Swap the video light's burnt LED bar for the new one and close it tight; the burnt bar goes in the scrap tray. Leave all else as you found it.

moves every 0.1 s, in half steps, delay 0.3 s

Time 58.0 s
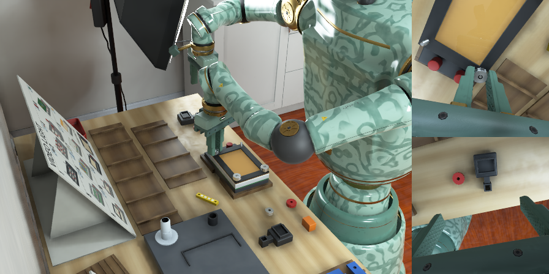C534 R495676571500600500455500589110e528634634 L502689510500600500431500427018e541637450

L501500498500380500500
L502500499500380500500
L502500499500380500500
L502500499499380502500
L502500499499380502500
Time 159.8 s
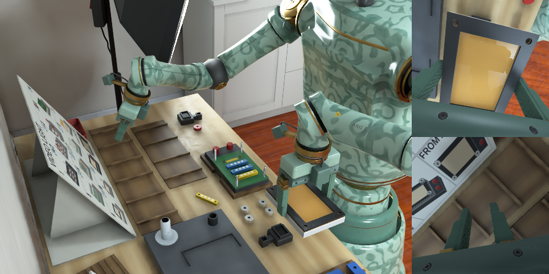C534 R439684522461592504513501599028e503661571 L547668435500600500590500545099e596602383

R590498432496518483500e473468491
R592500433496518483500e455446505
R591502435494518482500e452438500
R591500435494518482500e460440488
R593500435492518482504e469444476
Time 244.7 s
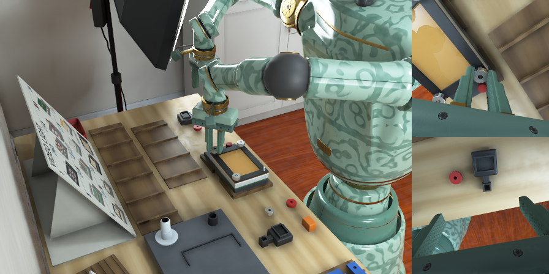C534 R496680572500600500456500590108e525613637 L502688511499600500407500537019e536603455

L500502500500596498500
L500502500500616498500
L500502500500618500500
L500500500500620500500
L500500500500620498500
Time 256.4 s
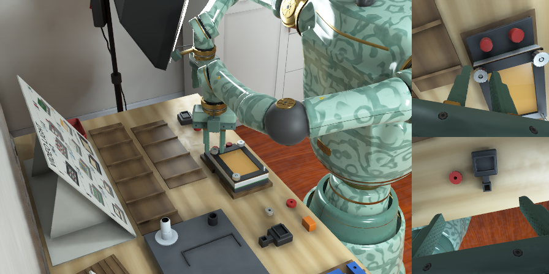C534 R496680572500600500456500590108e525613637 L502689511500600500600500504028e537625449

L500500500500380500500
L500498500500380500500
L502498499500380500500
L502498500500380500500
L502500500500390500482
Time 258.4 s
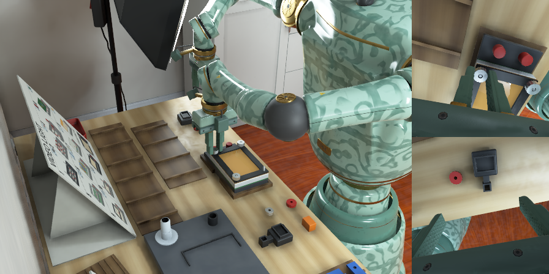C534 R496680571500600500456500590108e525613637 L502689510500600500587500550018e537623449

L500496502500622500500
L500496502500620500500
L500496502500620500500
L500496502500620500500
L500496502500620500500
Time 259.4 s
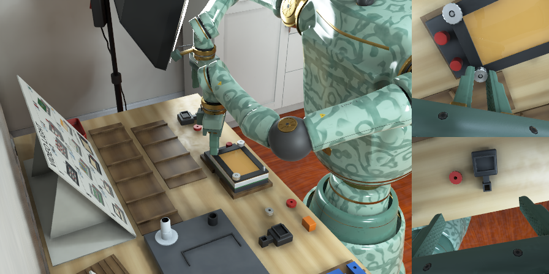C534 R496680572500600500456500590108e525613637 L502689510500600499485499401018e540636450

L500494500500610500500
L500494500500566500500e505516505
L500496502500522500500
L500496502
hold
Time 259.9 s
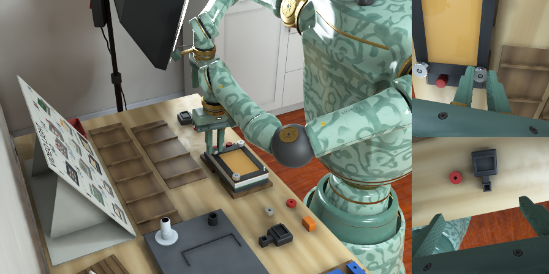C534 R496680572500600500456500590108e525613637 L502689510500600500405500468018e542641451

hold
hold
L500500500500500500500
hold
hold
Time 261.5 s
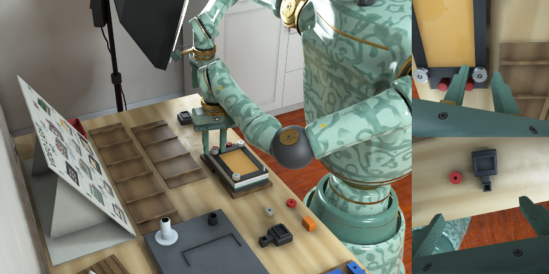C534 R496680572500600500456500590108e525613637 L502689510500600499402500478031e543643452

L500494500502420500500
L500496500502394500500
L500498500500386500500
L500498500500386500500
L502498500500386500500
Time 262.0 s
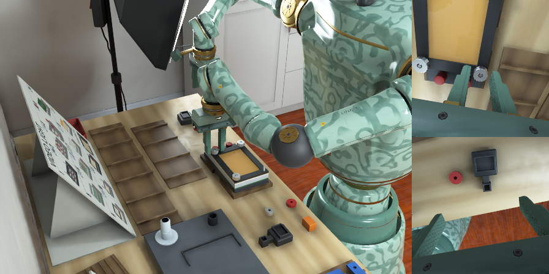C534 R496680572500600500456500590108e525613637 L502689511500600500412500452028e542641451

L502500499500386500500
L502500499500386500500
L502498500500386500500
L500498500500386502500e494482499
L500498500500386500500
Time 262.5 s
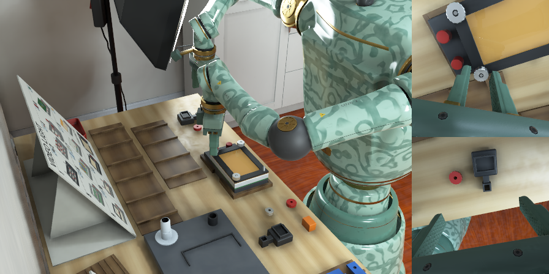C534 R496680572500600500456500590108e525613637 L502689511500600500499500400028e540635449

L502500500500388500500
L502500500500388500500
L502498500500386500500
L500498498500386500500
L500500498500386500500
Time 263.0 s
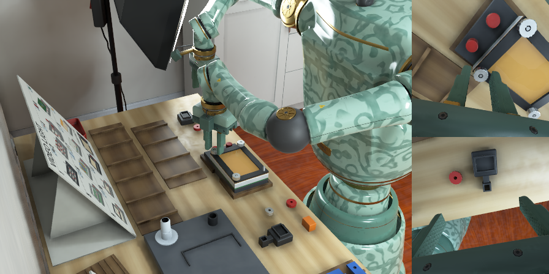C534 R496680572500600500456500590108e525613637 L502689511500600500581500441028e538629449

L500500500500386500500
L502498500500386500500
L502498500500386502500
L502498500501386502500
L502498500502388500500
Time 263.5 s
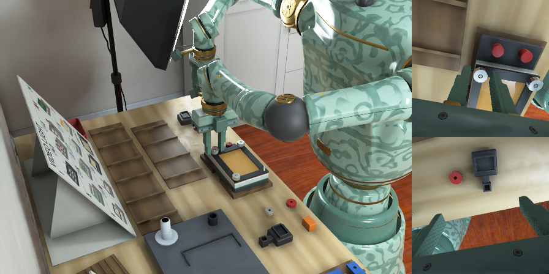C534 R496680572500600500456500590108e525613637 L502689511500600500591500542028e537622449

L500498498500388500500
L500500498500386500500
L502500500500386500500
L502498500500386500500
L500498500500388502500
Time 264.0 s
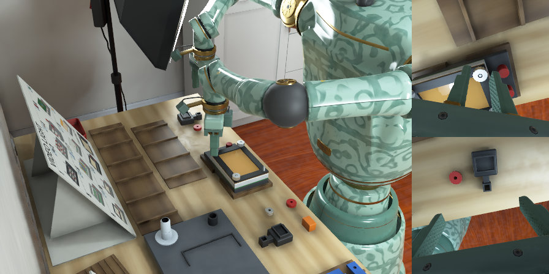C534 R496680572500600500456500590108e525613637 L502688511500600500498500600028e536614450

L500498498500420502500
L502498499502466500500
hold
L500500500500500500500
hold
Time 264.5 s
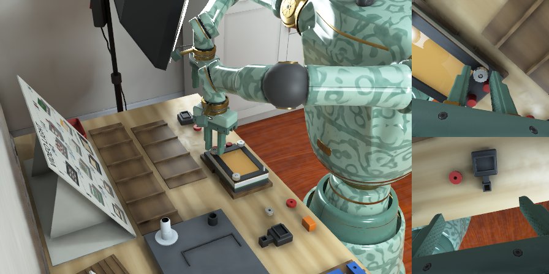C534 R496680572500600500456500590108e525613637 L502688511500600499417500555028e536606453

L502500500500500500482
hold
hold
hold
L500498500500502500500
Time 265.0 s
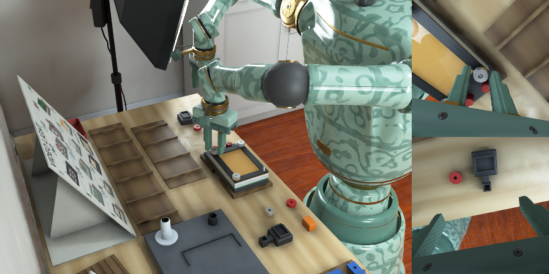C534 R496680572500600500456500590108e525613637 L502689511500600500415500552020e536606453

L500498500500534500500
L500498500500580500500
L500498500500608500500
L502498500500614500500
L502498500500614500500
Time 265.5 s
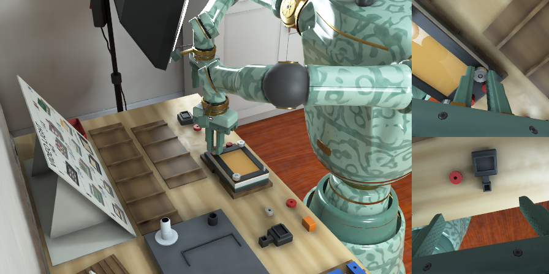C534 R496680572500600500456500590108e525613637 L502689511500600500420500560018e536607452

L500498500500614500500
L500498502498614500500
L500498502498614500500
L502498500500616500500
L502496500500616500500
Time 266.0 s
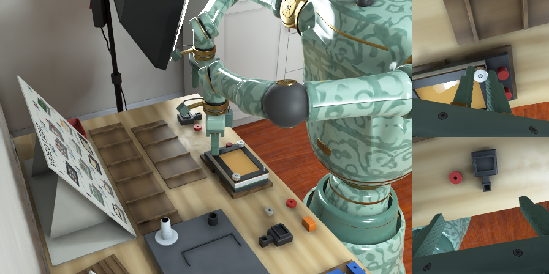C534 R496680572500600500456500590108e525613637 L502689510500600500500500600018e536616449

L500496500500614500500
L500496500500614500500
L500496502500614500500
L500496502498614500500
L500496502498604500500
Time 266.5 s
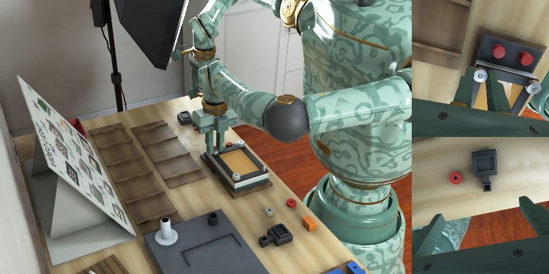C534 R496680572500600500456500590108e525613637 L502689510500600500592500538018e537624448

L500496502500588500500
L500496502500578500500
L500496502500574500500
L500496502500574500500
L500496502500574500500
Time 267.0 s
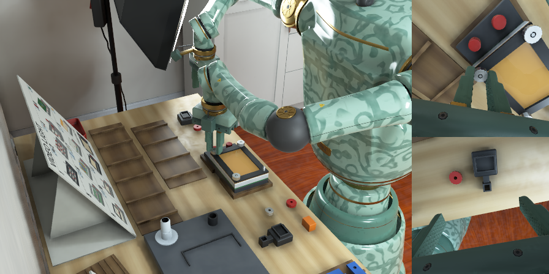C534 R496680571500600500456500590108e525613637 L502689510500600500584500445018e538630449

L500496502500576500500
L500496502500576500500
L500496502500574500500
L500494502500574500500
L500494502500576500500
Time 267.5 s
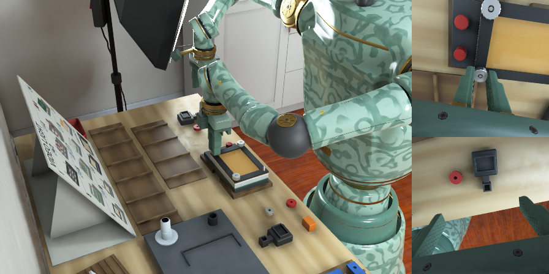C534 R496680572500600500456500590108e525613637 L502689510500600500536500407018e540634449

L500494502500576500500
L500496502500562500500
L500496502502542500500
L502498500500480500500
hold
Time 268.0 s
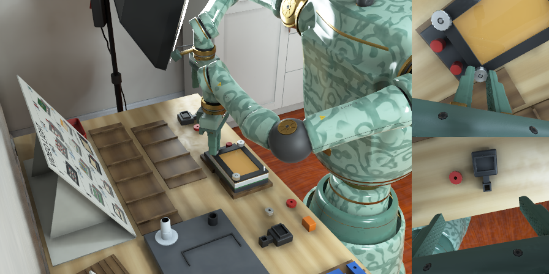C534 R496680571500600500456500590108e525613637 L502689510500600500462500408019e541638450

hold
hold
hold
L500498500500498500515
hold
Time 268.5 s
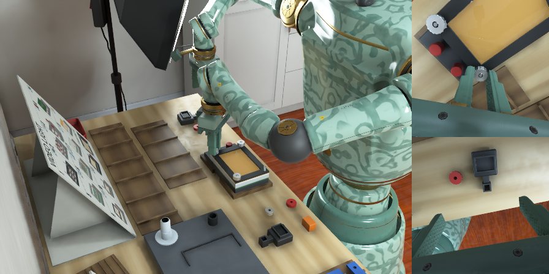C534 R496680572500600500456500590108e525613637 L502689510500600500460500408018e541638450

hold
hold
L503486497500488500500
L506462493500470500500
L515454481500446500500
L530468462500422500500
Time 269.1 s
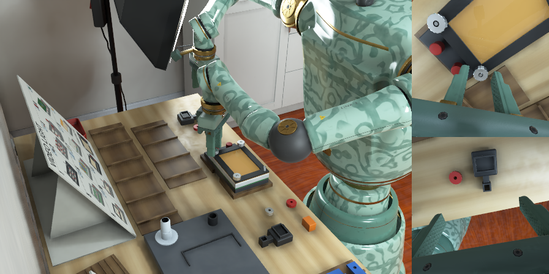C534 R496680572500600500456500590108e525613637 L502689510500600500460500408033e540637450

L544488441500408500500
L555498421502400500500
L562502411500398498500
L567504410500398498500e540474401
L567506410500396498500e547476405
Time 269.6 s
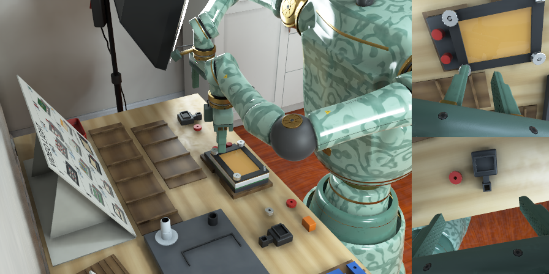C534 R496680572500600500456500590108e525613637 L508681503500600500515500401033e540628439

L567504410500396498500e554474409
L560504418500396498500
L547504438500394498500
L538516450500402498500
L535538453499416498500
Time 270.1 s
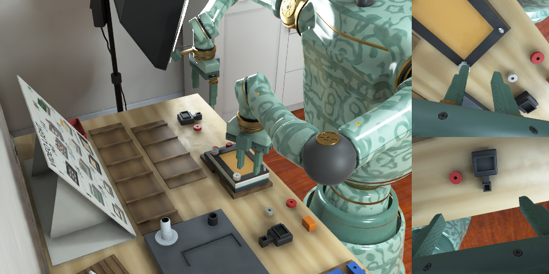C534 R496680572500600500456500590108e525613637 L524682479499600501589501455033e552621412

L529550460499436498500
L518548480500456498500
L508534494500474500500
hold
L500502500500498500500
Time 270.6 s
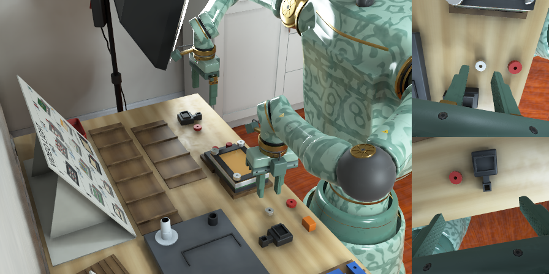C534 R496680571500600500456500590108e525613637 L534689465500600500594500535033e562620400

hold
hold
L502518500
L502536500
L500536500
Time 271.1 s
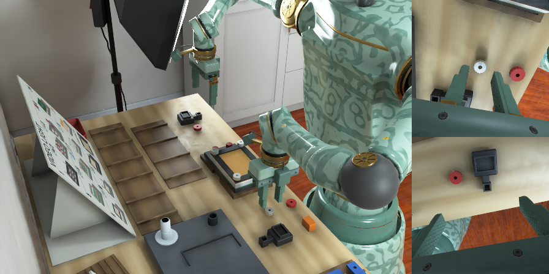C534 R496680571500600500456500590108e525613637 L535694464500600500589500546033e563622400

L500526500
L502514500
hold
L500500500
L500500500500500500477
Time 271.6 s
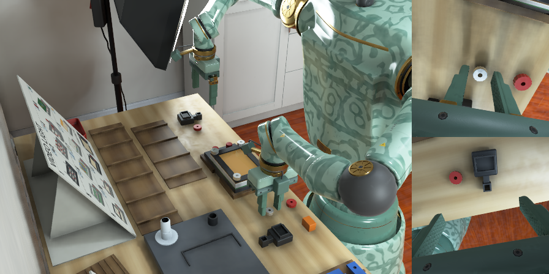C534 R496680571500600500456500590108e525613637 L535701464500600500589500545033e564627401

hold
hold
hold
hold
hold
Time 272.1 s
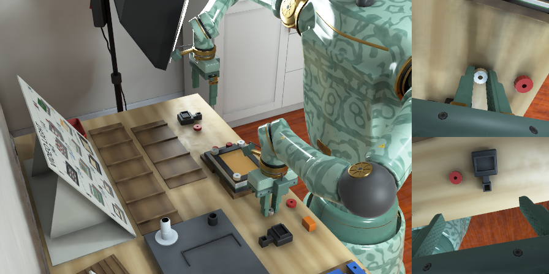C534 R496680572500600500456500590108e525613637 L535701464500600500589500545018e564628401

L500474500500476500500
L500446500500448500500
L501422502500424500500
L502412507500410500500
L500422525500400500500e477428517
L500442548500396498500
L499468570500394500500
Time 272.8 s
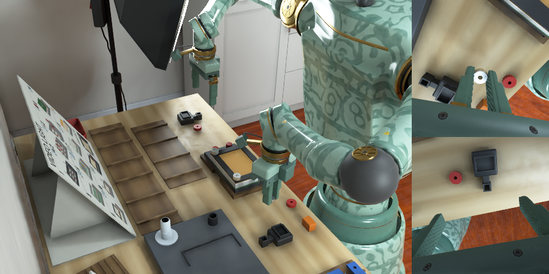C534 R496680572500600500456500590108e525613637 L535691464499600500569500573018e563620400

L499488586500396500500
L499498586502406500500
L499500578502420500500
L500502558502442500500e472488555
L500502539501462502500e483496535
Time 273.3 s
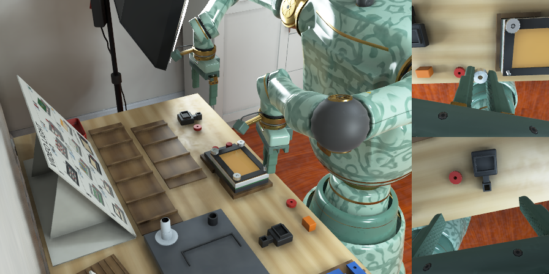C534 R496680572500600500456499590108e525614637 L534679481500600499472501596018e551603412

L501500519501480502500
hold
hold
hold
hold
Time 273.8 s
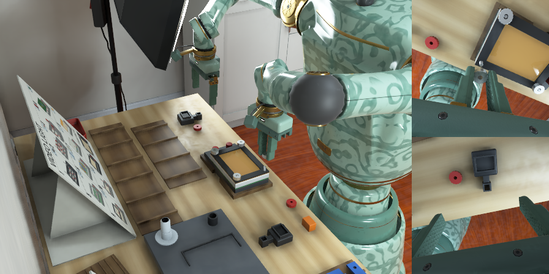C534 R496680572500600500456500590108e525614637 L534679492499600499437500578018e544599426

L500504502500498500500
L500508500500494500500
L500510500500492500500
L500512500500494500500
L500512500500494500500
L500510500500494500500
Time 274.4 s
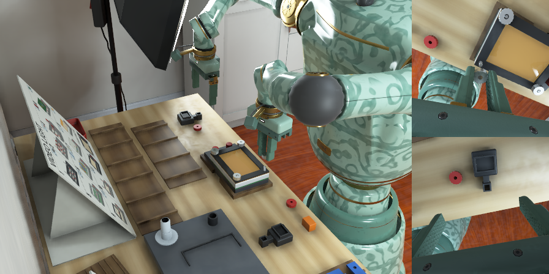C534 R496680572500600500456500590108e525613637 L534680492500600500436500577018e544599426

L500510500500494500500
L502510500
L502510500500498500500
L500510500
L500510500
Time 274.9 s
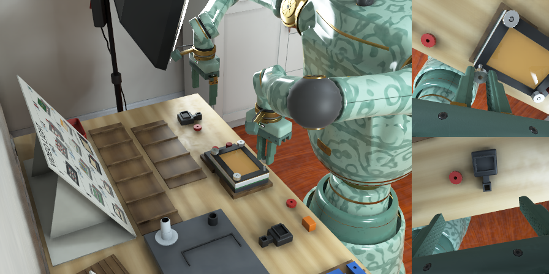C534 R496680572500600500456500590108e525613637 L534683492500600499431500573018e543601427

L502510500
L502510500
L500510500
L500510500
L500510500
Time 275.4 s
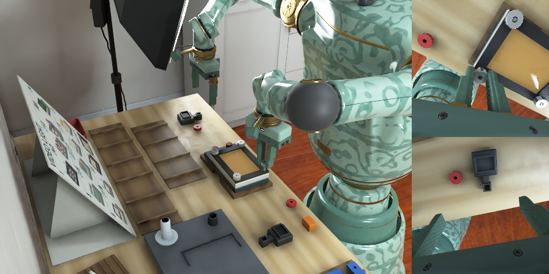C534 R496680572500600500456500590108e525613637 L534686493500600499431500572018e543603427

L502508500
hold
L502502500
hold
hold
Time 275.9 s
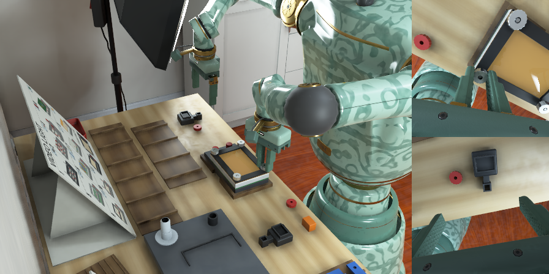C534 R496680571500600500456500590108e525613637 L534689492500600499431500572018e543605427

L502502500500548500500
L502502500500596500500e503532486
L502502500500616500500
L502502500500618498500
L502502500500618498500
L502502500500618500500
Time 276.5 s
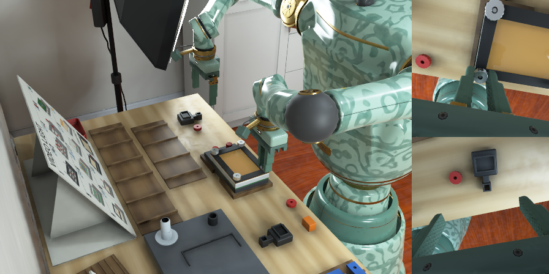C534 R496680572500600500456500590108e525613637 L534689492499600500468500595018e543608426

L502502500500620500500e506536491
L502502500500620500500
L502502500500618500500
L500500500498618500500e505532495
L500500500498618500500
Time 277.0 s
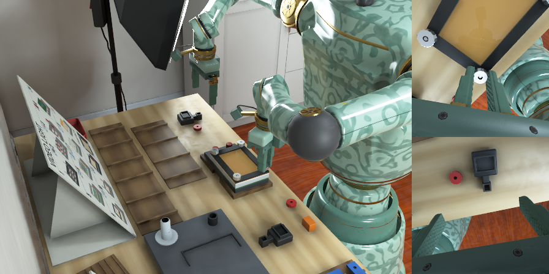C534 R496680572500600500456500590108e525613637 L534689492499600500570500572018e544615423

L500500502500618500500
L500500502500618500500
L501500502500618500500e506532500
L502500500500618500500
L500500502500618500500
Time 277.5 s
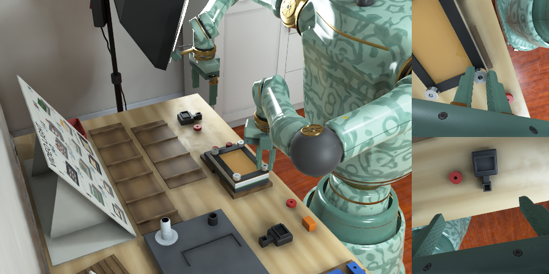C534 R496680571500600500456500590108e525613637 L534689492500600500596500471018e546623422

L500500502500618500500e508532502
L500500502500618500500
L500500502500618500500e509534504
L500500502500616500500
L501500502500616500500
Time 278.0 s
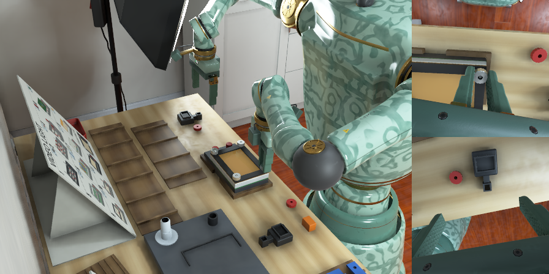C534 R496680571500600500456499590108e525613637 L534689492500600500518500402018e548631422

L501500502500618500500e511532507
L499498504500618500500
L499498504500618500500e512536509
L499498504500616500500
L499500504500608500500
